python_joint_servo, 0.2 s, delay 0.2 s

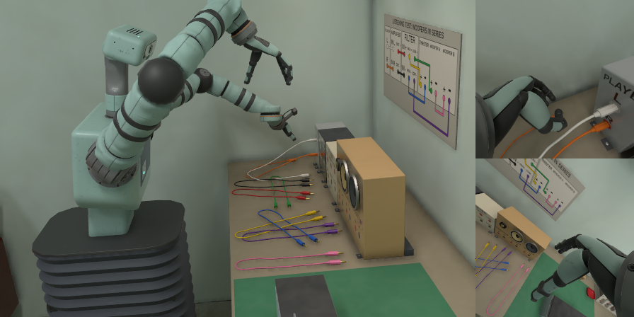R joints 141 69 -84 96 -109 109 -151, 456 -139 1304, -5 10 -99, 100 -6 -6, 81, tips 13 -10 103, 18 89 104, 3 90 105. L joints 93 79 -118 73 -138 55 -47, 593 604 910, 53 5 -84, 9 -100 0, 11, tips 14 -23 90, 14 -56 92, 6 -37 60. Torso joints 227. Base. Camera 377 -1438 1562, -1 94 -33, 100 -2 -9
right.servo_j([2.460, 1.205, -1.465, 1.679, -1.904, 1.910, -2.630])
right.gripper.move(0.081)
right.move_thumb(0.013, -0.010, 0.103)
right.move_index(0.018, 0.089, 0.104)
right.move_middle(0.003, 0.090, 0.105)
left.servo_j([1.623, 1.380, -2.067, 1.281, -2.409, 0.967, -0.819])
left.gripper.move(0.011)
left.move_thumb(0.014, -0.023, 0.090)
left.move_index(0.014, -0.056, 0.092)
left.move_middle(0.006, -0.037, 0.060)
torso.move(0.227)
base.move(0.000, 0.000, 0.000)

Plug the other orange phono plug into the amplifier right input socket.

right.servo_j([2.468, 1.205, -1.466, 1.674, -1.906, 1.918, -2.635])
left.servo_j([1.491, 1.435, -2.080, 1.299, -2.467, 0.828, -0.706])
left.move_thumb(0.014, -0.022, 0.090)
left.move_index(0.014, -0.057, 0.091)
left.move_middle(0.006, -0.036, 0.062)
torso.move(0.225)
